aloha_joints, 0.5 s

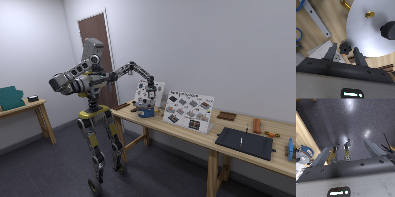R joints 111 31 -80 70 -79 115 -137, 499 -199 437, 0 0 -100, 0 -100 0, 110. L joints 15 106 -41 105 -80 62 144, 304 512 152, 0 0 -100, -65 -76 0, 52. Torso joints 469. Base. Camera 1328 -711 699, -63 71 -33, 77 64 -9
[0.262, 1.846, -0.714, 1.826, -1.402, 1.085, 2.513, 0.47, 1.935, 0.549, -1.398, 1.226, -1.383, 2.012, -2.395, 1.00, 0.469, 0.000, 0.000, 0.000]

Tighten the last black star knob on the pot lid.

[0.261, 1.843, -0.717, 1.820, -1.402, 1.082, 2.514, 0.09, 1.934, 0.548, -1.398, 1.225, -1.383, 2.011, -2.395, 1.00, 0.469, 0.000, 0.000, 0.000]
